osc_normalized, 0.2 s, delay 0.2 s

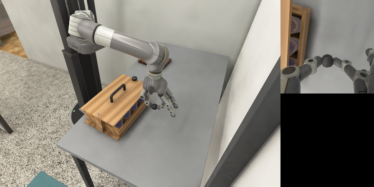R 763 -151 113, 4 1 -100, 94 34 4, 24, tips 0 -24 175, 30 101 174, 0 23 177, -30 101 174. Base. Camera 1117 -679 741, -49 57 -66, 76 65 0

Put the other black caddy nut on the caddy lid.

[-0.152, -0.212, 0.132, -0.010, -0.004, 0.179, 0.88, 0.000, 0.000, 0.000, 0.000, -0.024, 0.007, 0.000, 0.000, 0.000, 0.000, -0.024, 0.007, 0.000, 0.000, 0.000]
